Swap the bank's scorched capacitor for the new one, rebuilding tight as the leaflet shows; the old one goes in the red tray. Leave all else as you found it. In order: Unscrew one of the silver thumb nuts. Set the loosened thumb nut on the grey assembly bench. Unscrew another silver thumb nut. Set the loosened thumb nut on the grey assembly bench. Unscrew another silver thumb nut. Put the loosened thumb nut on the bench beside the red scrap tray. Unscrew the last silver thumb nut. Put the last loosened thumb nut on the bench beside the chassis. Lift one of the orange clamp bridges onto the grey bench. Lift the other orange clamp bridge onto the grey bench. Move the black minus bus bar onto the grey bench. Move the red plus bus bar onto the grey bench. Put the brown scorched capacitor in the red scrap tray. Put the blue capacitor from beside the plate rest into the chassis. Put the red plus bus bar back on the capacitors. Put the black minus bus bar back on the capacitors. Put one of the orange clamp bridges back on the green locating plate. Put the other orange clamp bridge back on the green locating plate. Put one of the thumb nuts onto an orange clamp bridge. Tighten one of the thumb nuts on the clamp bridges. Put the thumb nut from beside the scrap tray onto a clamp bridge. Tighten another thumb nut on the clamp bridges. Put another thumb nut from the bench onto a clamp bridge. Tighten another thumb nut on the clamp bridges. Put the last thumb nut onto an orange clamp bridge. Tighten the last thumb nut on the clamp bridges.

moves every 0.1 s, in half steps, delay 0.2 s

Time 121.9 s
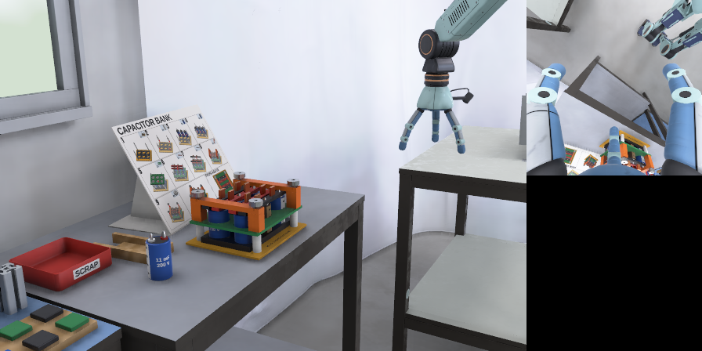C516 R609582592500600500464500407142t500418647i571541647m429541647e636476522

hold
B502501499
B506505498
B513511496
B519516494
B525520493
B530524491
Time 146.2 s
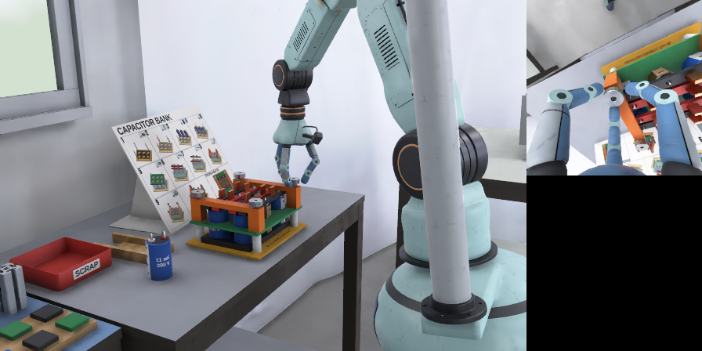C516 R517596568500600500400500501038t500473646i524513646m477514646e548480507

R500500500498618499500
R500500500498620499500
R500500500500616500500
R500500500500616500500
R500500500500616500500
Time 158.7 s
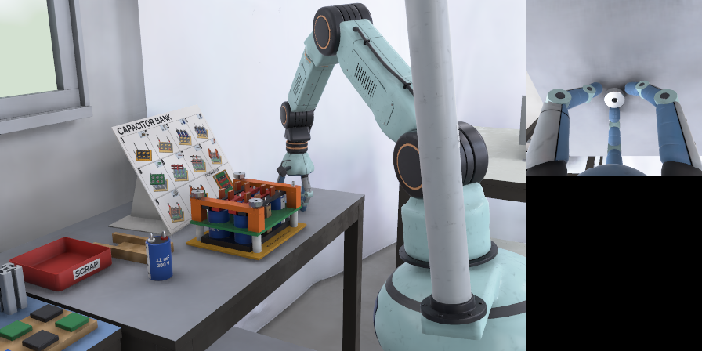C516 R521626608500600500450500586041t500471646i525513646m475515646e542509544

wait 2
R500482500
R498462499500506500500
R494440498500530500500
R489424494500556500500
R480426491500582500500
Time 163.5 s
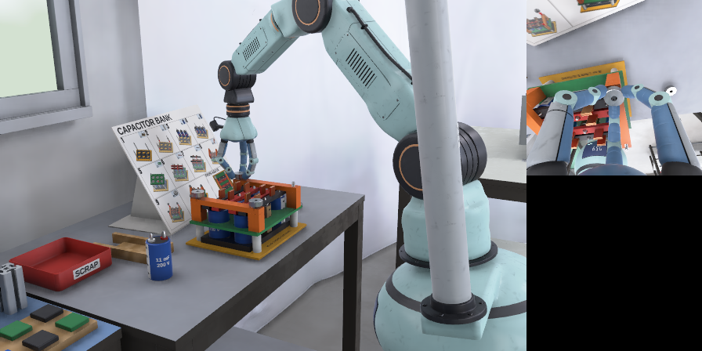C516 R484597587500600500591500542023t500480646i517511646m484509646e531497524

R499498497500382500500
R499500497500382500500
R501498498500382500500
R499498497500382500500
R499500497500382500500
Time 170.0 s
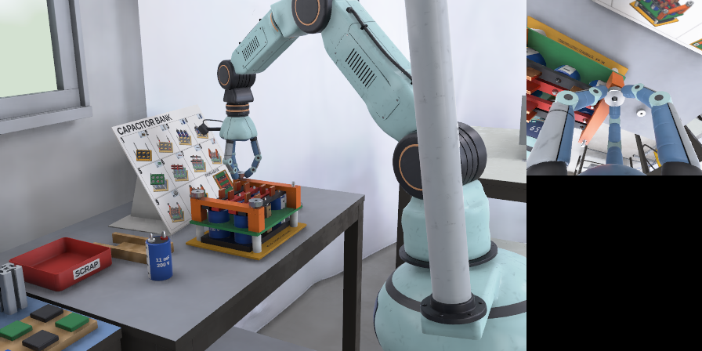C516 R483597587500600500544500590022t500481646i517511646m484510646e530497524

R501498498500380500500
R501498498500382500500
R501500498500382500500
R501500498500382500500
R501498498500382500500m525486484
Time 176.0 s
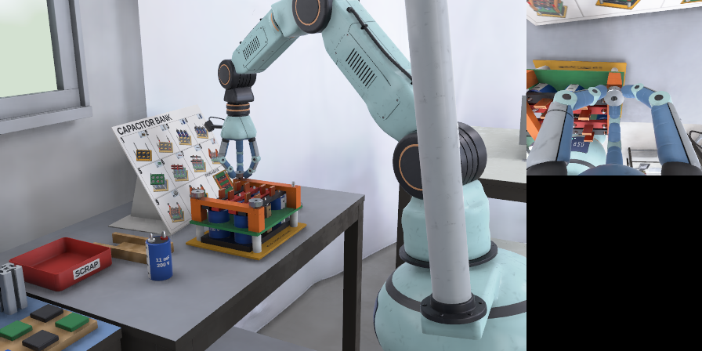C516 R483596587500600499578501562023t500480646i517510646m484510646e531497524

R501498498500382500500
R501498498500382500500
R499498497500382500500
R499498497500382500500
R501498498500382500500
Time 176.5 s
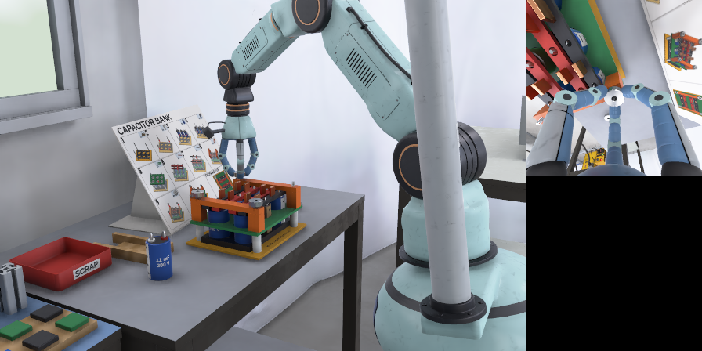C516 R483596587500600500478500598023t500481646i517511646m484510646e531497524

R501498498500380500500
R501498498500382500500
R501498496500382500500
R501498496500384500500
R501498498500382500500
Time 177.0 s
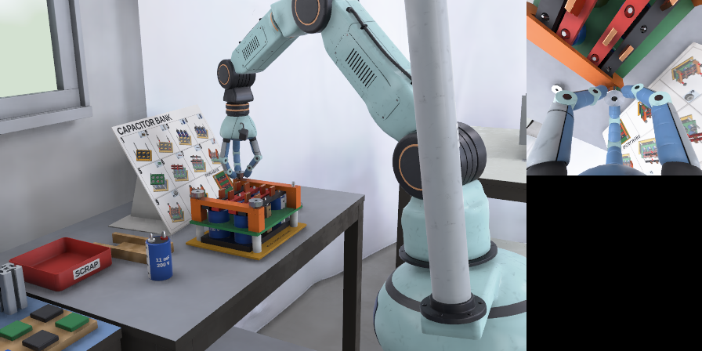C516 R483596588500600500403500522023t500481646i517511646m484510646e530497524

R501498498500382500500
R501498498500382500500m526486483
R501498498500384500500
R501498498502382501500
R501498498502380501500t500515493i481488489m520490488
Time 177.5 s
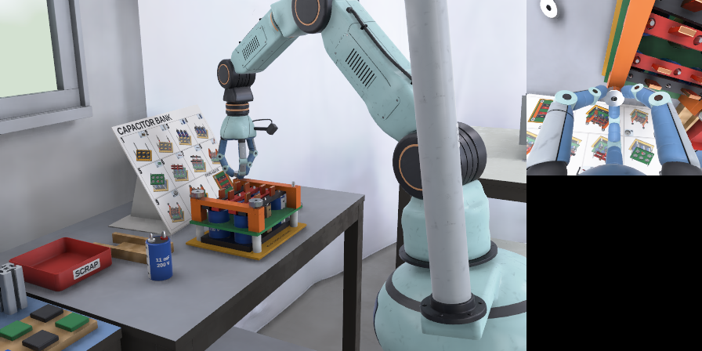C516 R483596587500600500437500422022t500480646i516510646m484510646e530497524

R503498499500380500500t500505498i493496497m507496497
R503500499500390500500t500499500i501501500m499500500
R501500498502434501500t500497500i503502500m497502500
R501500498500476500500t500496500i504502500m497503500
R500500500
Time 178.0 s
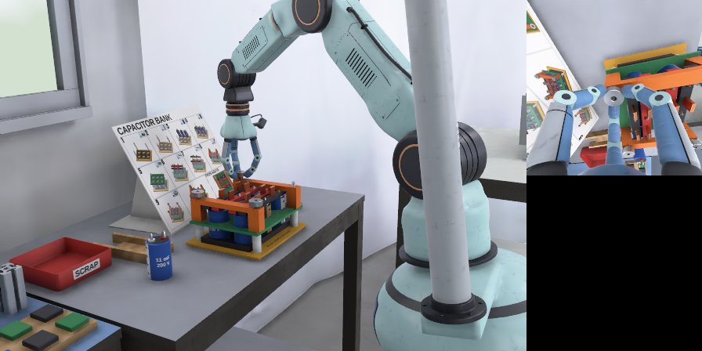C516 R483596587500600500537500407026t500478646i517511646m482510647e531497524

R500500500500500500500
R500500500500508500500i502501500m497501500
R500500500500550500500t500499500i502501500
R500500500500594500500i502500500m498501500
R500500500500614500500
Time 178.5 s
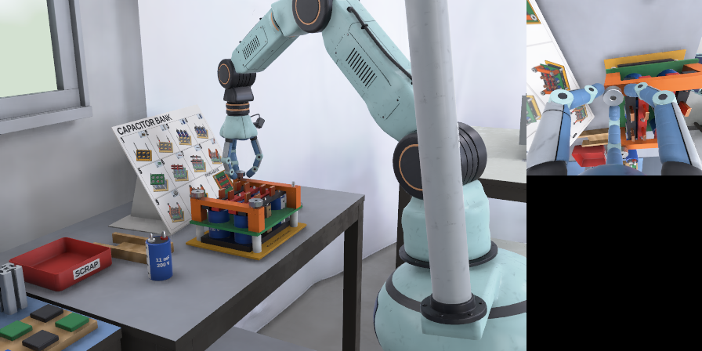C516 R483596587500600500533500406034t500475646i521513646m478513647e531497524

R500500500500616500500t500499500
R500500500498616499500
R500500500498616499500
R499500502498618499500
R500500500498616499500
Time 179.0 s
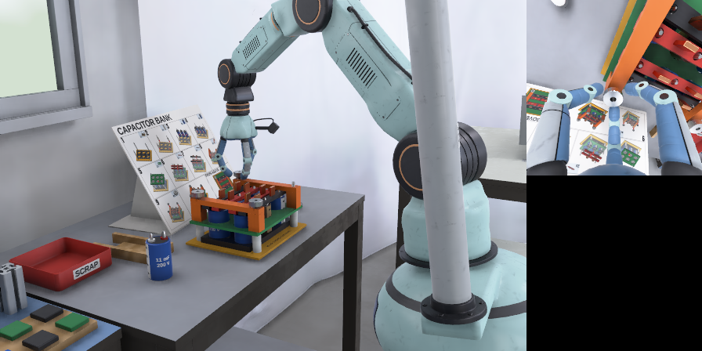C516 R483596587500600500432500426037t500473646i523513646m477513647e531497524

R500500500499618497500
R500500500501618498500
R500500500500618500500
R500500500500616500500
R500500500500616500500
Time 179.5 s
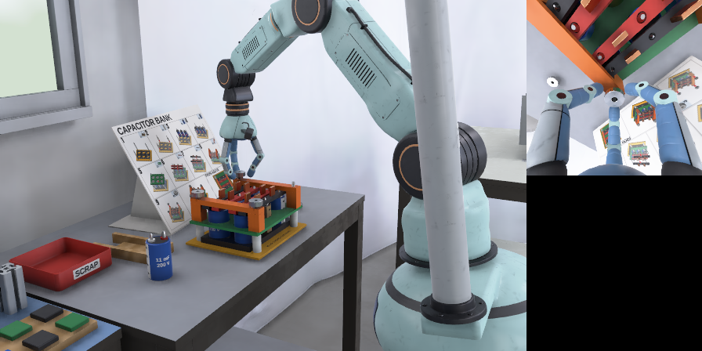C516 R483596587501600500404501529037t500473646i523513646m477513647e530497524

R500500500500618500500
R500500500498618499500
R500500500498618499500
R500500500500620500500
R500500500500616500500
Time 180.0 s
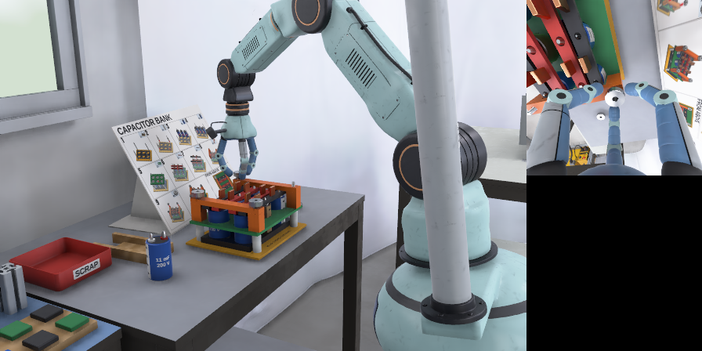C516 R483596587500600499485501599037t500473646i523513646m477513647e530497524

R500500500500618500500
R500500500500616500500
R500500500500616500500
R500500500500616500500
R500500500500618500500
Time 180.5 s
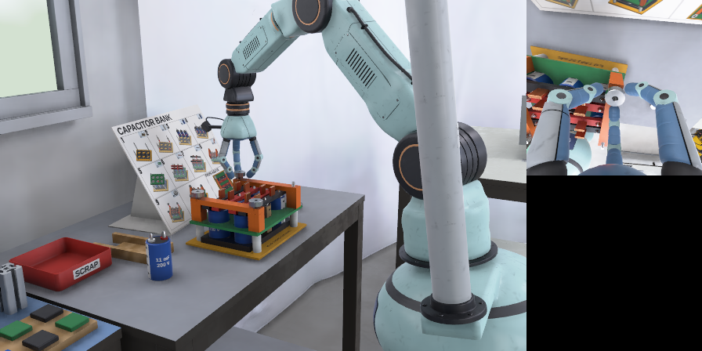C516 R483596587500600499582501557037t500473646i523513646m477513647e531497524

R500500500498618499500t500504500i496498500m504497500
R500500500498618499500
R500500500501610498500t500504500i496498500m504497500
R500500500501568498500t500504500i496498500m505498500
Rt500499500i496498500m505498500
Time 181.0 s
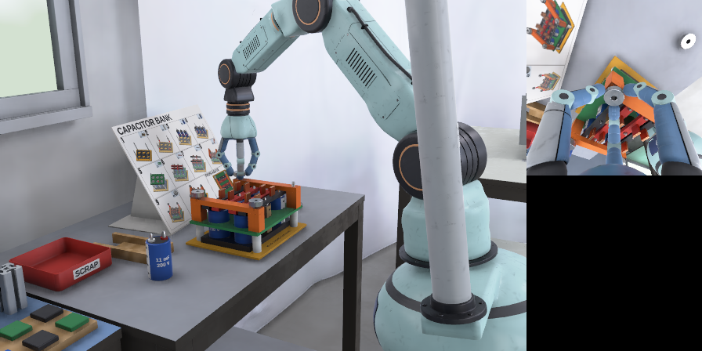C516 R483596587499600500587500451030t500477646i520512646m480511647e531497524

Rt500499500i499499500m505498500
R500500500500500500500t500505498i494497497m506496497
R500500500t500514495i484491492m516491491
R500500500500492500500t500516493i481489489m519489488
R500500500500450500500
R500498500500406500500
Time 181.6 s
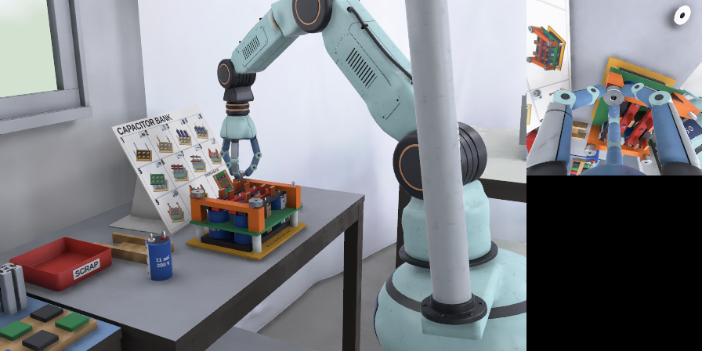C516 R483596587500600500575500434024t500478646i518510646m484509647e531497524

R500498500500386500500t500515493i480488488m520489488
R500498500501382503500t500518492i478487486m522488486
R500498500499382502500t500519490i476486484m525487483
R500498500500382500500t500520490i475485483m525486483
R498498499502382501500
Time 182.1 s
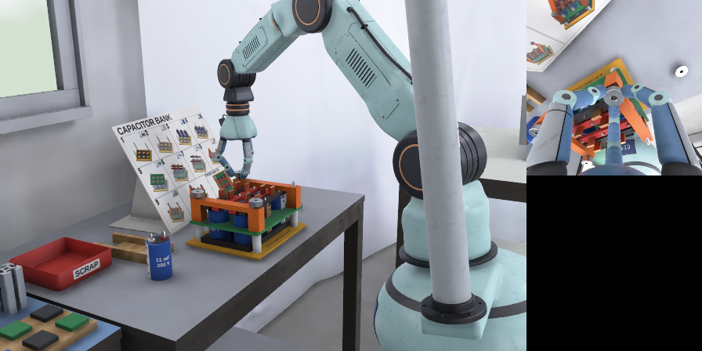C516 R484596587500600500599500510023t500479646i517510646m484509646e531497524

R499498497502382501500
R499498497500384500500
R499498497500382500500
R499498497499380502500
R499498497500384500500
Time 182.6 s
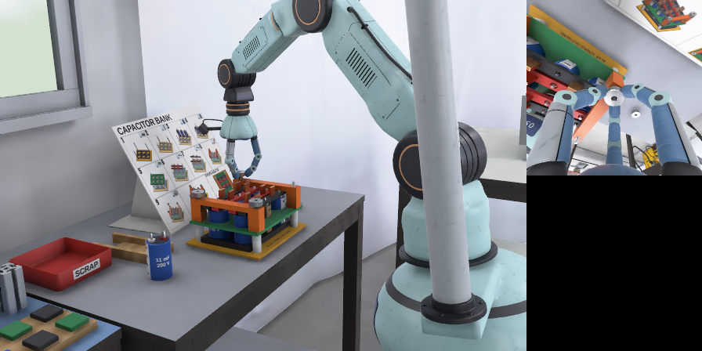C516 R483596587500600500534500594022t500480646i517510646m484510646e531497524

R501498498500384500500
R501498498500382500500
R501498498500382500500
R501498496500382500500
R501498496500384500500
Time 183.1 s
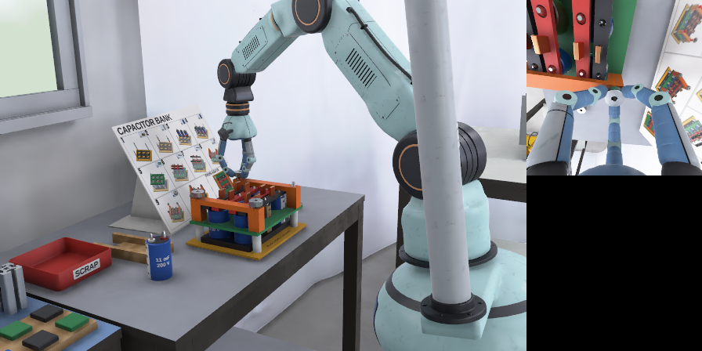C516 R483596588500600500429500571022t500480646i517511646m484510646e531497524

R501498496500382500500
R501498496500382500500
R501498496500382500500m526487483
R501498498500382500500
R501498498500380500500
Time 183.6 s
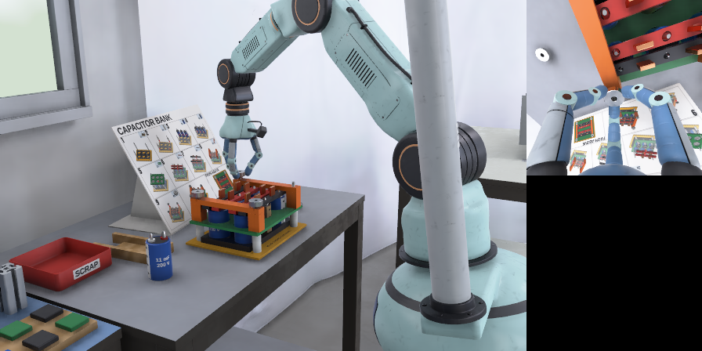C516 R483596587500600500406500467023t500480646i516511646m483509646e530497524

R503498499500380500500
R503498499502382501500t500514493i481488489m521490488
R501498498502384501500t500505498i493496497m507496497
R501498498500392500500t500499500i501500500m499500500
R503498499500434500500t500497500i502502500m497502500
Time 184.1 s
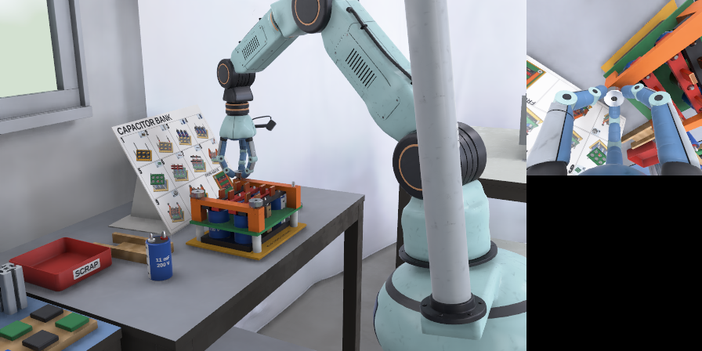C516 R483596587500600500490500401023t500480646i516510646m484510646e531497524

R502500501500476500500t500496500i504502500m496503500
R500500500
hold
R500500500500508500500i502501500m498501500
R500500500500546500500t500499500i502501500m498501500
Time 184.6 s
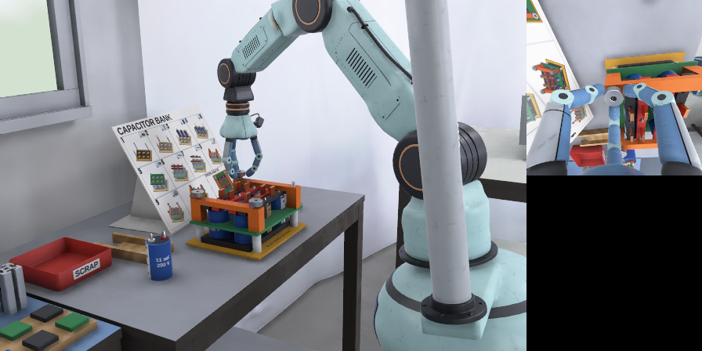C516 R483596587500600500541500409032t500475646i520513646m479512647e531497524

R500500500500586500500
R500500500500604500500
R500500500498606499500i501500500
R500500500498606499500
R500500500500606500500
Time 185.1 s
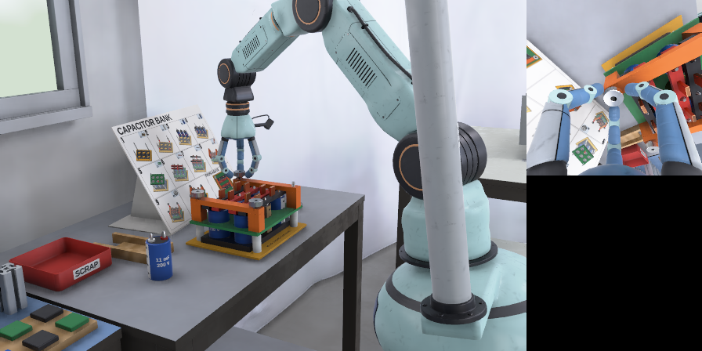C516 R483596587500600500487500401036t500474646i522514646m477513647e531497524

R500500500500608500500
R500498500498608499500
R500500500498608499500
R500500500500608500500
R500500500500606500500
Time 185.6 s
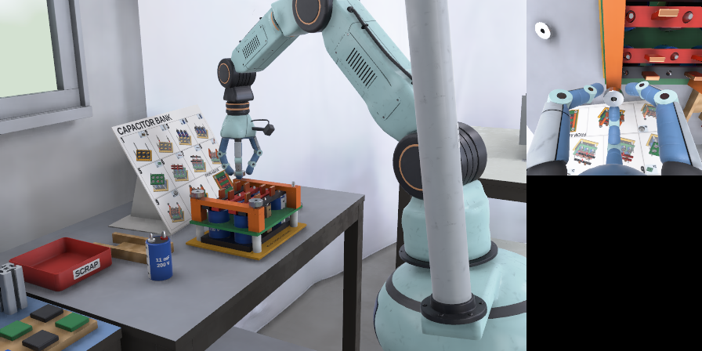C516 R483595587500600500409500459037t500474646i523514646m477513647e531497524

R500500500498606499500
R500500500498608499500
R500500500500608500500t500504500i496498500m505497500
R500500500500608500500
R500500500498600499500t500504500i496498500
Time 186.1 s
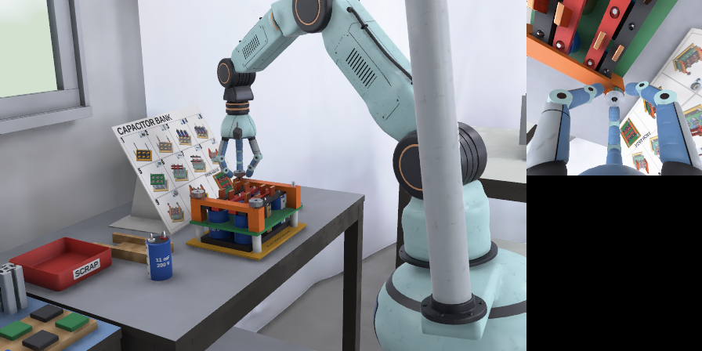C516 R483596587500600499418500557037t500474646i523514646m477513647e531497524

R500500500498562499500t500504500i496497500
R500500500500522500500t500504500i496497500m500500499
Rt500504500i500499500
Rt500503499i495497498m506496498
R500500500500492500500t500509496i486492493m516491493
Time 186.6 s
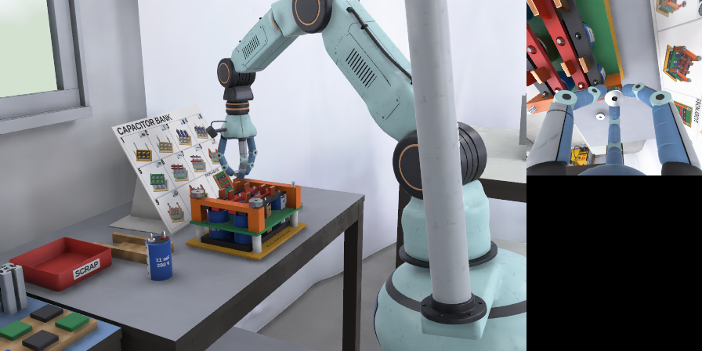C516 R483595587500600499473501596027t500479646i519511647m481511647e531497524

R500500500500454500500t500514493i480489489m521488489
R500500500500414500500
R500500500502396501500t500514493i480489489m520489489
R500498500502394501500t500516492i478487487m523488487
R500498500500392500500t500518490i476486484m525487484
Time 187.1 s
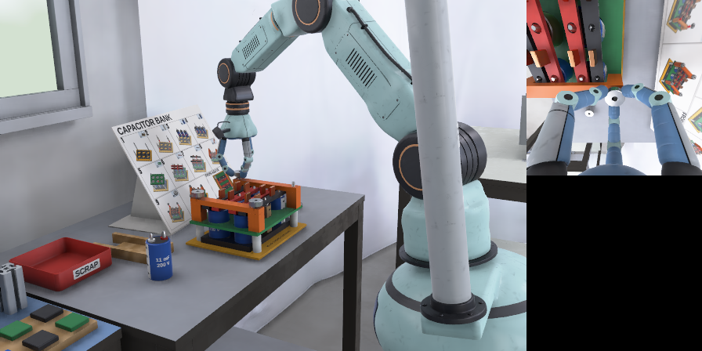C516 R483596587500600499443501582023t500481646i517510646m482510646e531497524

R500500500500392500500t500519490i475485484m527486484
R500498500500394500500
R499498497500396500500
R499500497500396500500
R499498497499394502500
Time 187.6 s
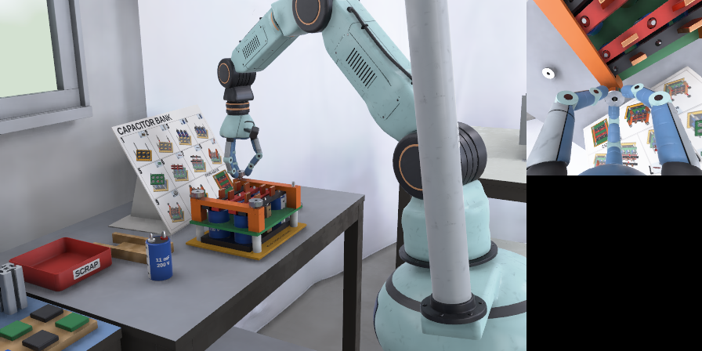C516 R484595587500600500400500494022t500482646i517510646m482510646e531497524

R499498497499394502500
R501496498502394501500i476485484m527488483
R499494497502394501500
R499494497500394500500
R501496498500394500500
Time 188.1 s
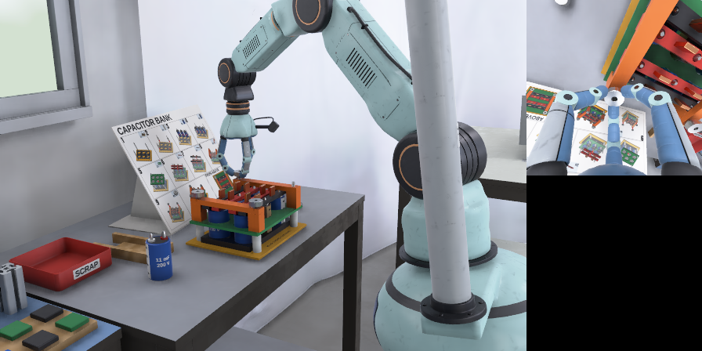C516 R483595587500600500452500412022t500481646i517510646m482510646e531497524

R501496498500402500500
R501498498500438500500
R501500498500480500500
hold
hold
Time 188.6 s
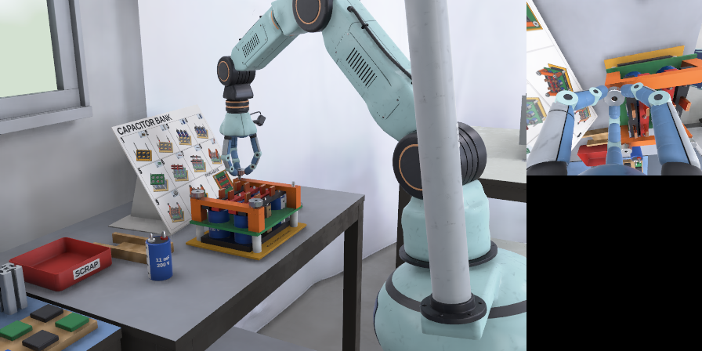C516 R483594587500600500536500407022t500481646i517509646m483510646e531497524

R501482498500504500500
R503468503500508500500i475487484m525487485
R508474513500518500500
R514492526500534500500
R518514534500562500500
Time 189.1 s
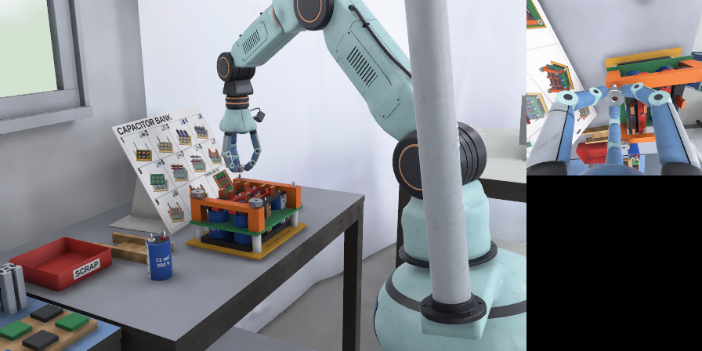C516 R484591588500600500535500406022t500481646i518509646m483510646e532496523

R521528535498584499500
R521534537500598500500
R521534537500602500500
R521532537500602500500
R521534537501606498500
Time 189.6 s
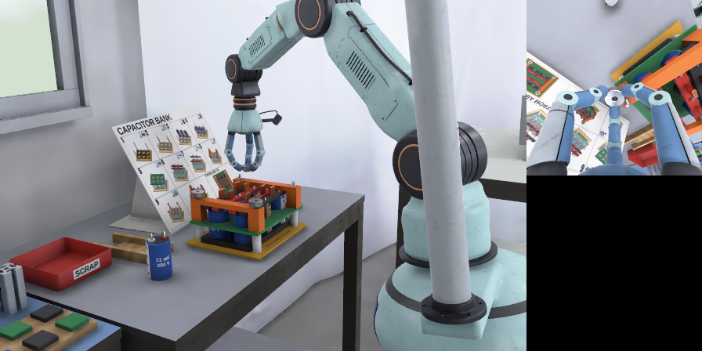C516 R488595596500600500473500404022t500481646i518509646m483510646e532500529

R519534536501606498500i474487484m525486485
R520534535500604500500
R521532535500604500500
R521532537500604500500
R521534537502604501500
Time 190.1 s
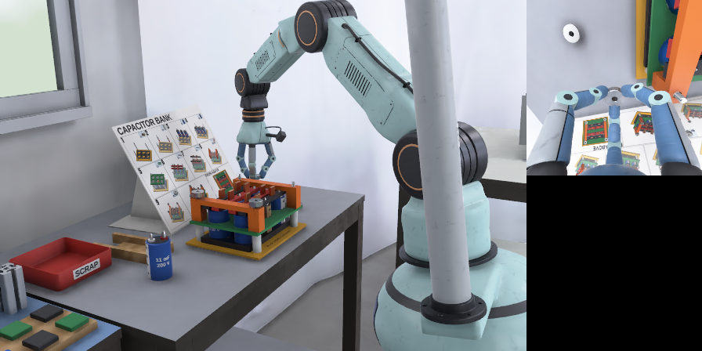C516 R493604607500600500404500470022t500481646i517510646m483510646e532508537

R520536535502604501500
R520538535500602500500
R518542534500594500500
R513550524500568500500
R508548513502538501500
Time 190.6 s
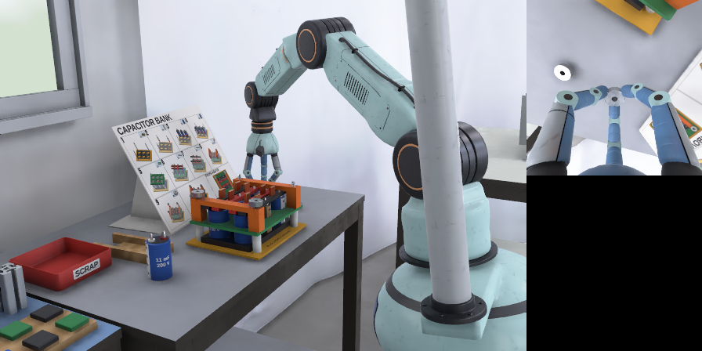C516 R499614617500600500423500564022t500481646i517510646m483510646e533517545

R504538506502516501500
R502524501500504500500t500515492i480490488m520489489
R500512500t500505498i493496497m507496497
Rt500499500i501500500m499500500
Rt500497500i502501500m497502500
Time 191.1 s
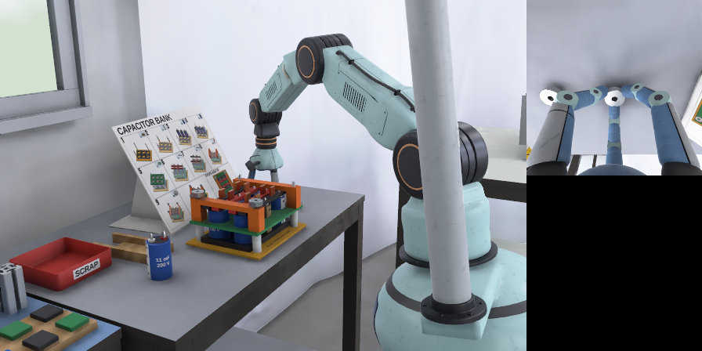C516 R501625620500600500450500586023t500481646i517510646m483510646e533525549

Rt500495500i504502500m496503500
Rt500492500i507504500m493504500
Rm495503500
Ri504502500
Ri501501500
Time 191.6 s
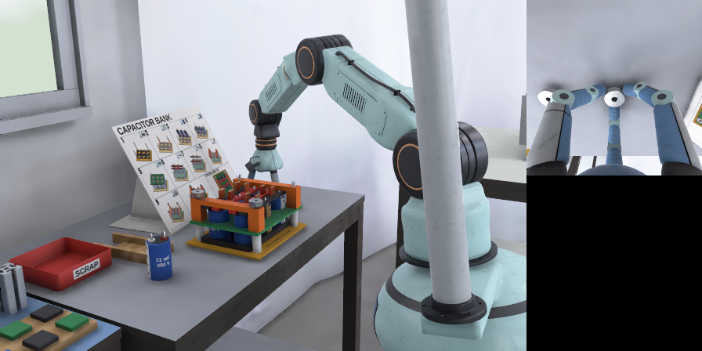C516 R501625620500600500450500586034t500475646i522512646m478513646e533525549

hold
hold
R500484500
R498462499500502500500
R498434495500512500500
R494412487500524500500
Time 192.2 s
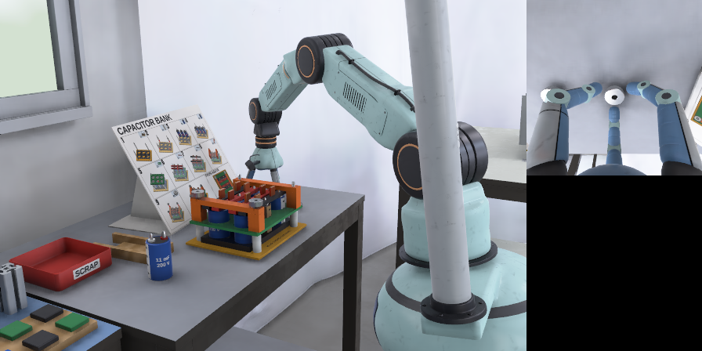C516 R501623620500600500450500586041t500471646i525515646m475515646e533524549

R482400472500550500500
R472404454498574499500
R460416433498588499500
R451436417498596499500
R444458406498600499500
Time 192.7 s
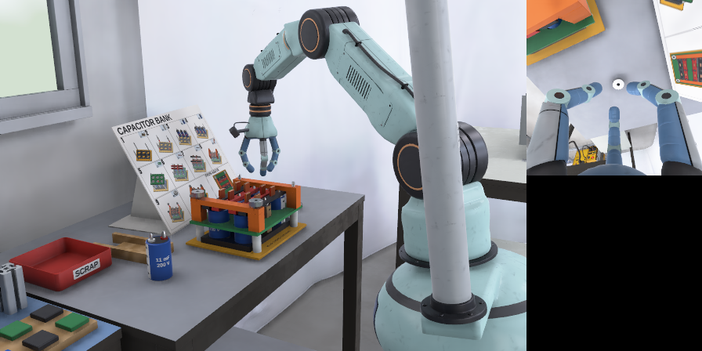C516 R496599612500600500493500600041t500471646i525515646m475515646e534510541

R443474399498600499500
R441484398498598499500
R439488397497600501500
R441490398499600502500
R441490396500598500500
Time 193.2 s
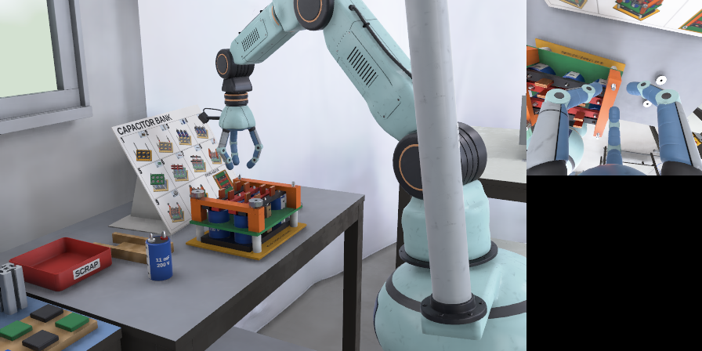C516 R481590585500600500576500564041t500471646i525515646m475515646e531496523

R441490398498592499500
R442492401497582501500
R449492412497562501500
R460496428498538499500
R475506457498518499500
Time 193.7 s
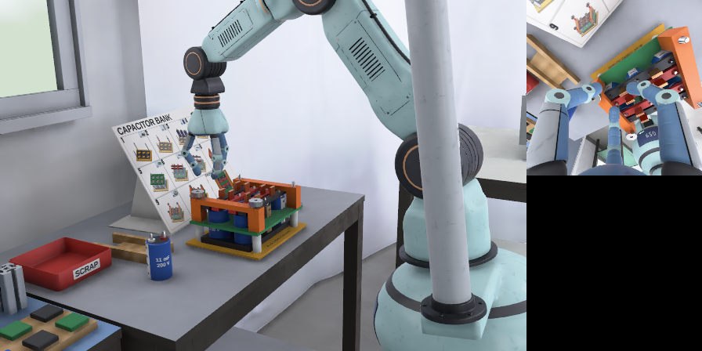C516 R466587557500600501599500486041t500471646i525515646m475515646e529489509

R487518478
R494514492
hold
R500500500
hold
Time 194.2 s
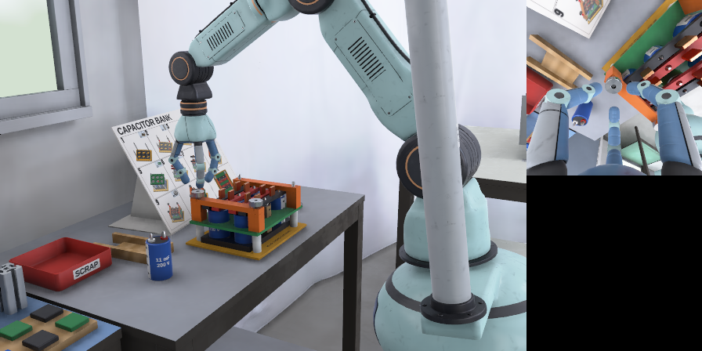C516 R461589548500600500596500474041t500471646i525515646m475515646e526489505

R500502500500502500500
R499506502500508500500
R499514504500514500500
R499522504500514500500
R499526502500510500500
R500526500
